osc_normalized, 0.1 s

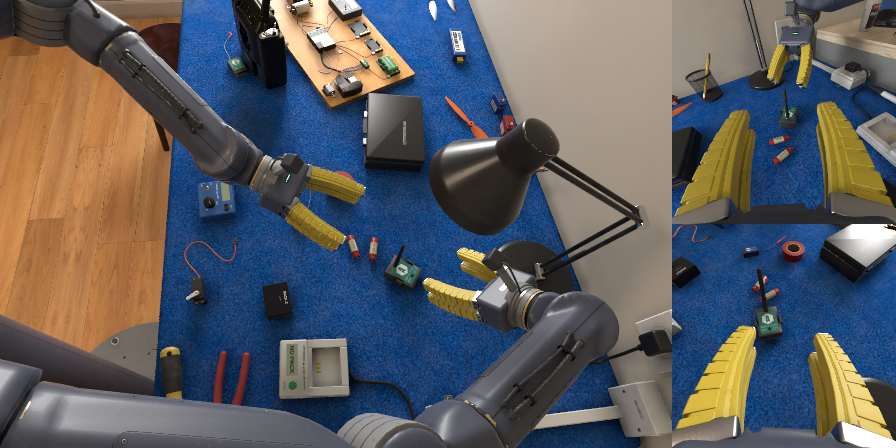R 582 -542 80, 16 75 -64, 97 -23 -3, 70. L 538 -351 145, 25 -92 -29, -97 -26 0, 81. Camera 215 -515 811, 40 24 -89, 58 -81 5

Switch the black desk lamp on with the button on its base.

[0.019, -0.040, 0.009, 0.016, -0.007, -0.106, -0.27, 0.000, 0.000, 0.000, 0.000, 0.000, 0.000, -0.46]
